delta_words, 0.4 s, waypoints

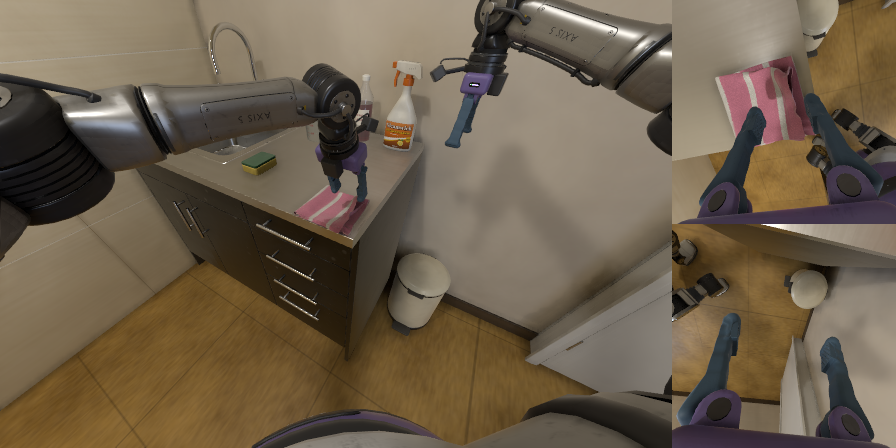R 288 190 528, 0 100 0, 58 0 81, 99. L 28 275 426, 17 94 30, 86 0 -51, 50. Camera 1263, 0 67 75, 100 0 0

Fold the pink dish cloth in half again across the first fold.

R left 30 down 13 near 41 tipnear 2 cw 12 tipleft 10 close 14 L left 47 up 39 near 23 tipaway 0 open 20
